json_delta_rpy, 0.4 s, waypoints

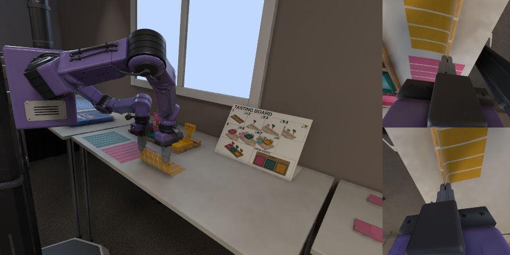R 443 -220 80, 0 0 -100, 96 29 0, 2. L 394 -58 75, 0 0 -100, -96 -29 0, 2. Base. Camera 87 -960 473, 51 81 -29, 85 -51 8

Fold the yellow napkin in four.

{"right": {"position": {"x": -3.5, "y": -1.8, "z": 33.6}, "rotation": {"roll": 0.0, "pitch": 0.1, "yaw": 0.0}, "grip": 0.00}, "left": {"position": {"x": -4.2, "y": 0.1, "z": 36.4}, "grip": 0.00}}
